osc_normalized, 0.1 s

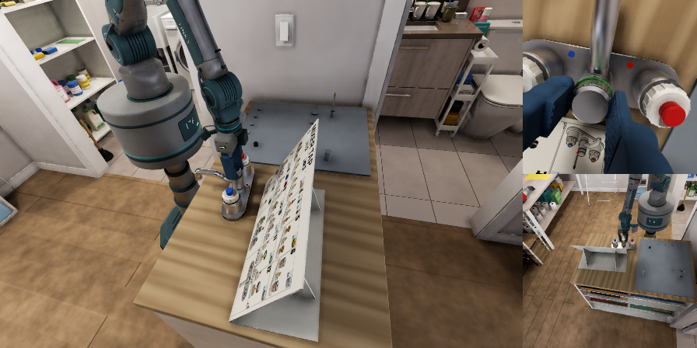R 443 -241 96, 1 0 -100, 1 100 0, 35. Base. Camera 694 -761 615, -23 68 -70, 97 24 -8

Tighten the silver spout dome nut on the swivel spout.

[0.009, -0.002, -0.001, -0.002, -0.005, -0.111, 0.52, 0.000, 0.000, 0.000]
